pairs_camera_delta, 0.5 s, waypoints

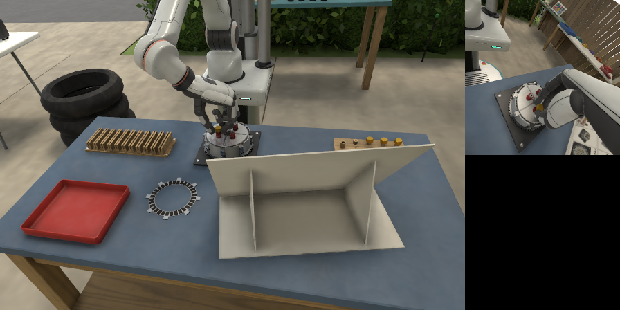R -45 -87 946, 7 76 65, 93 -28 24, 15, tips 21 47 177, 33 84 178, 9 83 178, -14 58 94, -31 56 85. Base. Camera 636, -7 -77 -64

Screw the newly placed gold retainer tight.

position x=+0 y=-1 z=+1 rotation rx=+2.8 ry=+31.6 rz=+26.8 grip=-15 thumb thumb_x=+3 thumb_y=+31 thumb_z=-11 index index_x=-2 index_y=-15 index_z=-5 middle middle_x=-1 middle_y=-11 middle_z=-6 ring ring_x=+0 ring_y=+0 ring_z=-7 little little_x=+2 little_y=+2 little_z=-6
